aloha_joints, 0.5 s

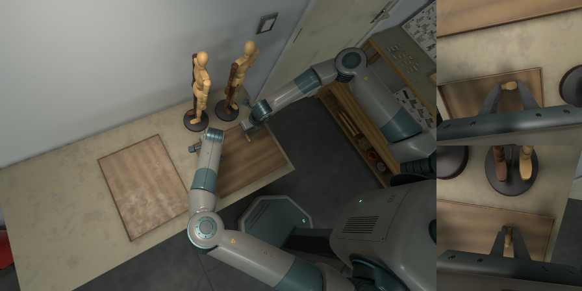R joints 96 22 -125 94 -90 57 91, 626 -127 21, 5 -2 -100, -33 -94 1, 18. L joints 81 23 -100 81 -96 75 128, 671 113 24, 0 -1 -100, 94 -35 0, 44. Torso joints 747. Base. Camera 530 405 1028, 14 -35 -93, -73 -66 14
[1.413, 0.402, -1.737, 1.408, -1.683, 1.316, 2.242, 0.35, 1.675, 0.381, -2.187, 1.639, -1.570, 0.995, 1.581, 0.14, 0.747, 0.000, 0.000, 0.000]

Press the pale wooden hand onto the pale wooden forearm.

[1.408, 0.388, -1.739, 1.418, -1.691, 1.315, 2.268, 0.34, 1.675, 0.381, -2.187, 1.640, -1.570, 0.995, 1.581, 0.00, 0.747, 0.000, 0.000, 0.000]
